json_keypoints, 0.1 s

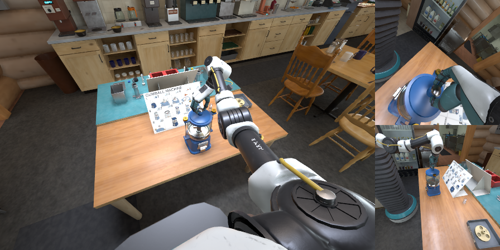R 559 -344 318, 0 0 -100, 3 100 0, 30, tips 15 24 124, 24 69 125, 6 68 125, -10 40 66, -21 40 59. Base. Head -25 48. Camera 64 -38 839, 61 -28 -75, -42 -91 0
{"arm": {"points": [559.5, -343.6, 437.8, 558.2, -368.8, 317.9, 559.8, -318.9, 317.8], "thumb": [14.9, 23.8, 124.1], "index": [23.8, 69.0, 124.8], "middle": [6.2, 68.4, 125.2], "ring": [-9.8, 40.3, 65.8], "little": [-21.1, 39.6, 59.2]}, "base": [0.0, 0.0, 0.000], "head": [-0.435, 0.838]}

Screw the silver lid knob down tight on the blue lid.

{"arm": {"points": [558.6, -342.7, 437.1, 557.7, -365.3, 317.3, 560.2, -321.2, 317.0], "thumb": [14.8, 26.4, 124.1], "index": [23.8, 66.6, 124.8], "middle": [6.2, 65.1, 125.3], "ring": [-9.8, 40.3, 66.0], "little": [-21.6, 39.5, 58.6]}, "base": [-0.1, 0.0, 0.000], "head": [-0.432, 0.839]}
